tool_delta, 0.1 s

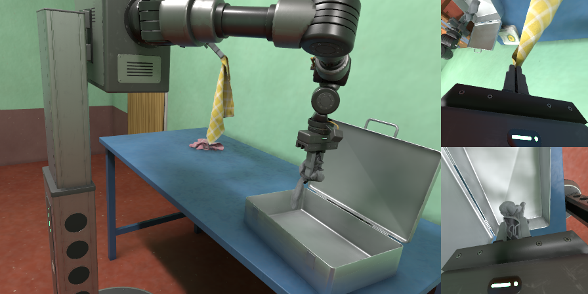R 285 323 885, -1 100 1, -90 -1 -44, 13. L 5 35 1358, 71 65 -26, 14 24 96, 2. Base. Camera 541, 2 29 96, 100 -8 0

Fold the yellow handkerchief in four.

R522497522501499498497 L500500500500500500503 B500500500
